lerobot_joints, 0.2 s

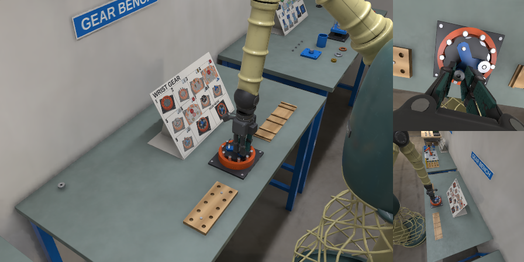R joints 136 -2 14 131 -52 -10 90, 528 -112 86, 0 0 -100, -45 -89 0, 22. Torso joints 737. Base. Camera 456 971 1019, 18 -76 -62, -98 -22 -1
{"j1.pos": 136.3, "j2.pos": -2.1, "j3.pos": 13.9, "j4.pos": 130.6, "j5.pos": -52.2, "j6.pos": -10.3, "j7.pos": 90.2, "grip.pos": 19, "t1.pos": 736.5, "forward.pos": 0.0, "left.pos": 0.0, "turn_left.pos": 0.0}

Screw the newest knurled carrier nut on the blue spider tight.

{"j1.pos": 136.8, "j2.pos": -4.1, "j3.pos": 12.9, "j4.pos": 130.6, "j5.pos": -43.3, "j6.pos": -8.9, "j7.pos": 98.7, "grip.pos": 0, "t1.pos": 736.5, "forward.pos": -0.1, "left.pos": 0.0, "turn_left.pos": 0.0}
